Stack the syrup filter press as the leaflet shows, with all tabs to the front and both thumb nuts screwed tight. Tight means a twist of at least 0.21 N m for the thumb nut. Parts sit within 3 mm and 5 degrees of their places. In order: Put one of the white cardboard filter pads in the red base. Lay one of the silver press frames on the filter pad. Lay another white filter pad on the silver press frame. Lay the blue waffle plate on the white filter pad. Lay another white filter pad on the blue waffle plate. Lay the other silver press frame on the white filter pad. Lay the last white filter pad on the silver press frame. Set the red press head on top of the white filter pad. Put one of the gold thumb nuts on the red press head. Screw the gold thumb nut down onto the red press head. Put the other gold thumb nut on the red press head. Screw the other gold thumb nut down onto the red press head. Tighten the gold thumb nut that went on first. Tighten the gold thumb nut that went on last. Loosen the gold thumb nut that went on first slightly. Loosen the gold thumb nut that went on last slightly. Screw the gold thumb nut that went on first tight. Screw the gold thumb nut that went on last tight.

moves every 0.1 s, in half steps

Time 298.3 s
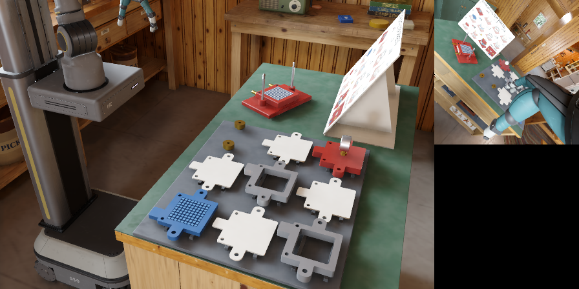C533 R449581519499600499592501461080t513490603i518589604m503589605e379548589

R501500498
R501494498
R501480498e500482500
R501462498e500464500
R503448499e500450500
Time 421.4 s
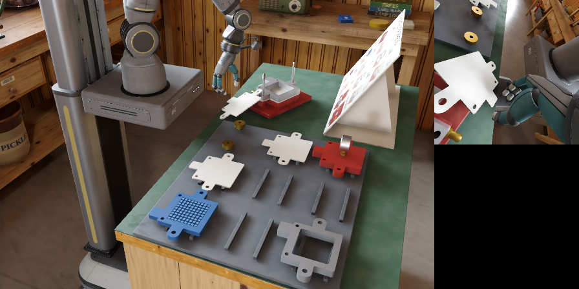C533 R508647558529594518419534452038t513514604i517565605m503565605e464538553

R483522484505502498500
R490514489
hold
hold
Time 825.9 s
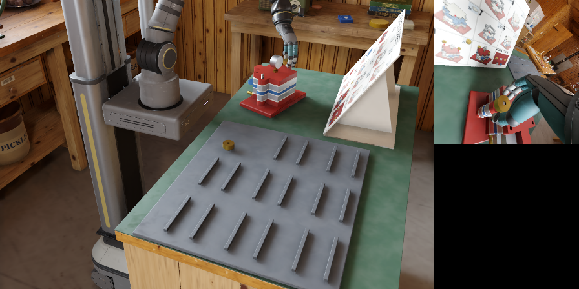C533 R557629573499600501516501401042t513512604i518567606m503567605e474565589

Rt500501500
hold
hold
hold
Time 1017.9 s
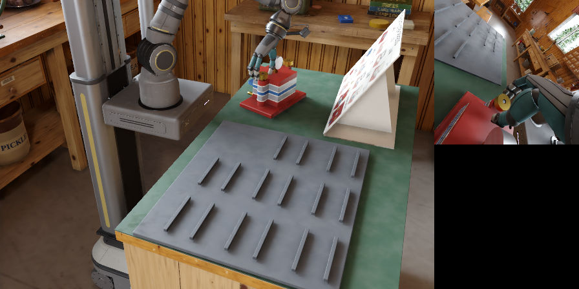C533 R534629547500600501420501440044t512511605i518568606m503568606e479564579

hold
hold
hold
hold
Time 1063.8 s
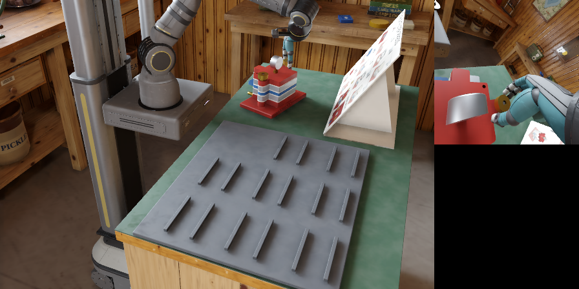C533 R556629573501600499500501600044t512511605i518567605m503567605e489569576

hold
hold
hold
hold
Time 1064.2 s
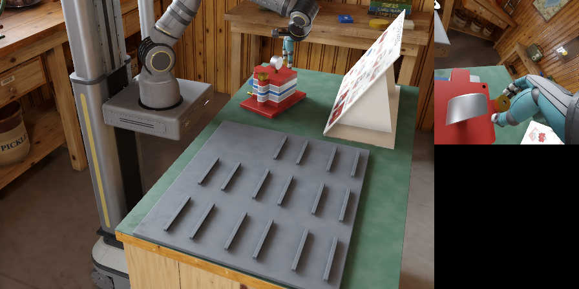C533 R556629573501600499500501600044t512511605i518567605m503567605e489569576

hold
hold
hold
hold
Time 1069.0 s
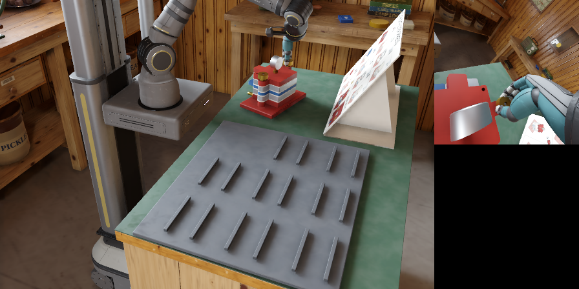C533 R555629573501600499516501599014t514526604i518552604m503555605e486567577

R503496499500562500500t501521492i499486495m501492497
R503496499500562500500
R503496499501562498500t501519493i499487496m501493498
R503496499501562498500t501521492i498486495m501492497
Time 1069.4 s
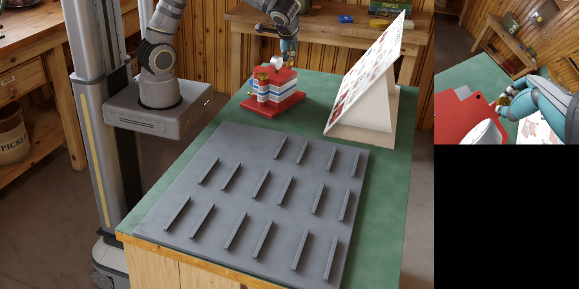C533 R555629573500600498550501586014t514526604i519551605m503555605e476563575

R503498497500560500500t501518494i498489496m500493498
R503498497500560500500
R503496497500560500500
R502496496500562500500t500517494
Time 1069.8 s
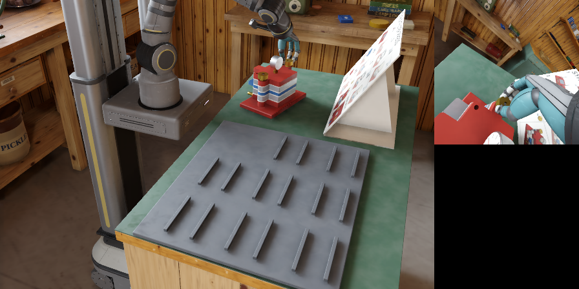C533 R555629574499600498577502564014t514526604i518552605m503555605e467559572

R502498495500562500500t500516494i499489496
R502498495500562500500t500514495i499490497
R502498495501562498500m501493498
R501498494501562498500
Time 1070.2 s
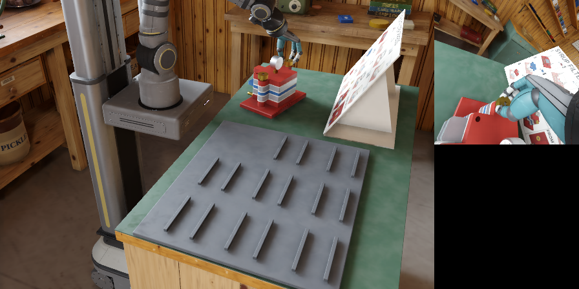C533 R556629574499600499593502536015t514527604i519552605m503555605e459558566

R501500494501562498500t500513496
R500500496498560499500t500512496i499490496
R500500496498560499500t500511496i499491496m500493497
R501500494500562500500t500511497i499491497
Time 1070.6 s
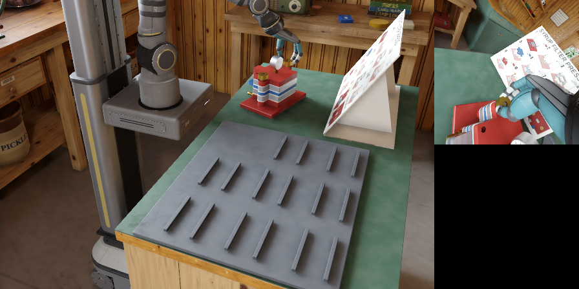C533 R556629574499600499600501497015t514527604i519553605m503556606e456558564

R501500494500562500500t500512496
R501500494500552500500t501518493i498487495m501490496
R499500493498532499500t501520492i498486494
hold
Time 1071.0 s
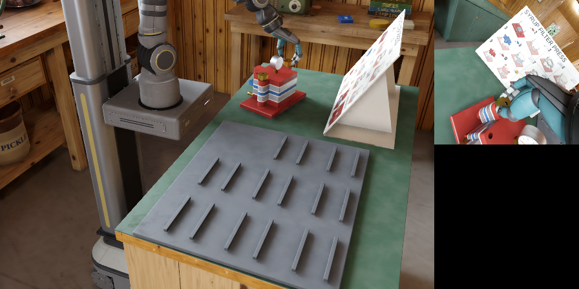C533 R557629574500600500596500470015t513527604i518552605m503556605e456558566

Rt502520492i499486494
R498500490499502502500i499485494m500490496
hold
R499500493t501519493i498486495
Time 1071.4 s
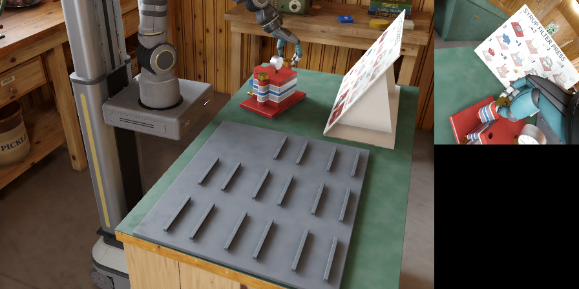C533 R557629574500600500595500470014t514527604i519552605m503556605e457558567

hold
hold
Rt501518494i498487495m501491497
R497500492499504502500t501517494
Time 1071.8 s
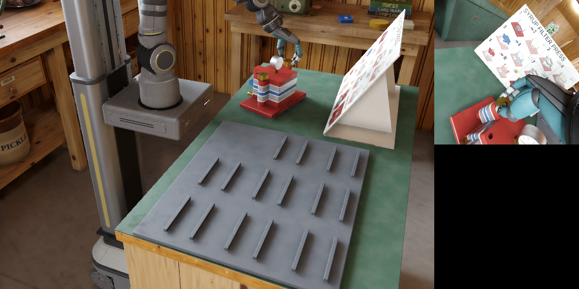C533 R557629574500600500595500469014t514527604i519552605m503556605e457558567

R497500492499518502500t500516494i498488495
R497500492499538502500i499488496
R497500492499552502500t500515495m500492497
R498500490499556502500t500516495m500491497
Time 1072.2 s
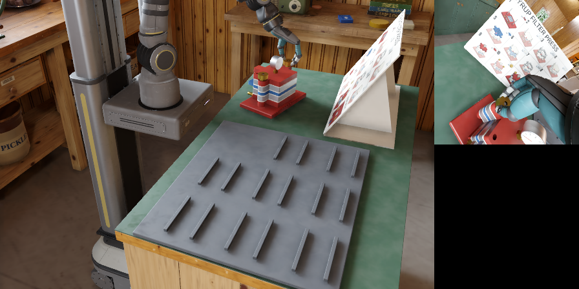C533 R557629574499600500587501451015t514527604i519552605m503556605e458558568

R497500492497542501500
R497500492497524501500t501515495
hold
Rt500513495i498490496m501492497
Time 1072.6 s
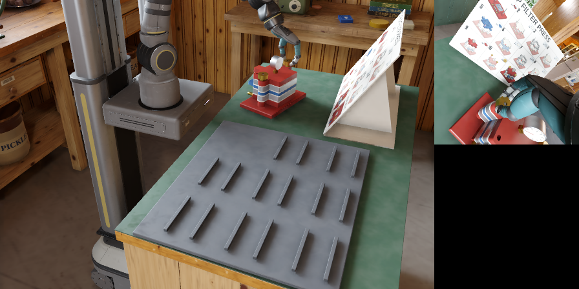C533 R557629574499600500579501439015t514526604i519552605m503556605e461558570

Rt500513496i498491497
R496500494499502502500t500512496m500493497
R496500494499514502500t500514495i498489496m500492497
R496500494499528502500t500515495
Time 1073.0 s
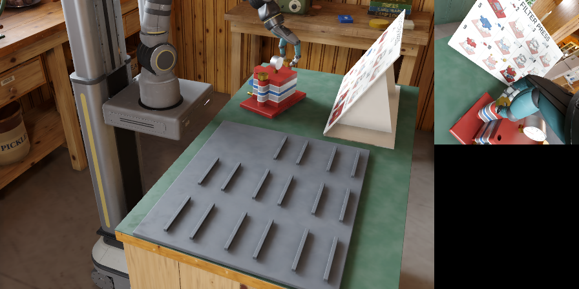C533 R557629574499600500578501438015t514526604i518553605m503556605e461558571

R496500494499540502500
R494500493499544502500t500516495i499488496
R494500493499534502500
hold
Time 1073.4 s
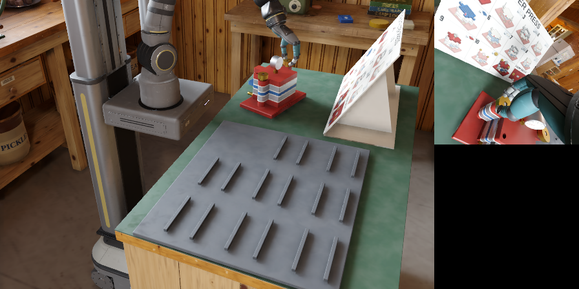C533 R557629573499600500562501421015t514527604i518553605m503556605e465559574

hold
Rt499514495i499489496
hold
Rt499513495
Ri498490496
hold
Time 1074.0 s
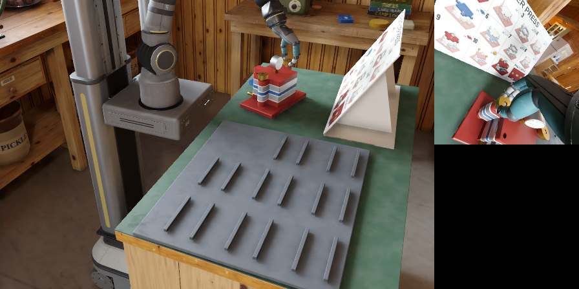C533 R557629573499600500560501420015t514526604i519552605m503556605e465559574

R494500493499504502500t500516495i498488496
R494500493499518502500t500520492i499485494m501490496
R494500493499532502500
R493500495499542502500e525510528
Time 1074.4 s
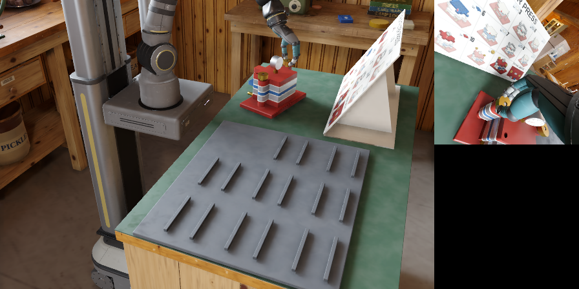C533 R558629573499600501554501416015t514526604i519552605m504555605e467559575

R493500495499540502500
R493500495499528502500
Rt500519493i498487495
hold
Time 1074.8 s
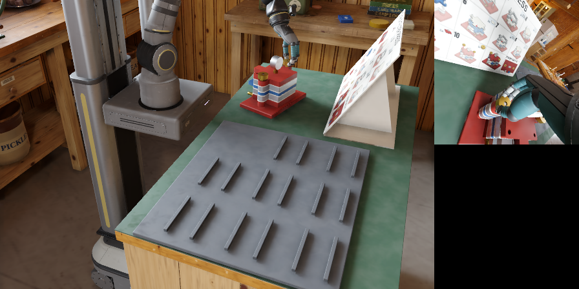C533 R558629573499600501539501408015t514527604i519552605m504556605e470561579

Rt500518493m500491496
hold
Rt500517494i498488496m500491497
hold
